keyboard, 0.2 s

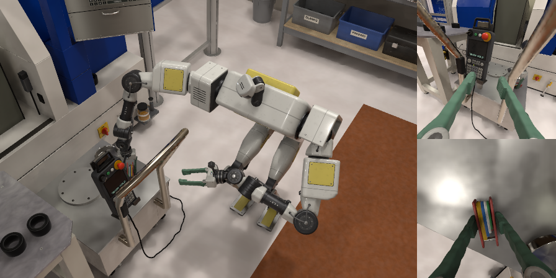R -456 1861 1514, 0 100 0, -99 0 -14, 35. L -114 1508 1186, -96 22 16, 19 10 98, 48. Camera 2269, 0 73 69, 100 0 0

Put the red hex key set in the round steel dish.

R> a1 r6 x35
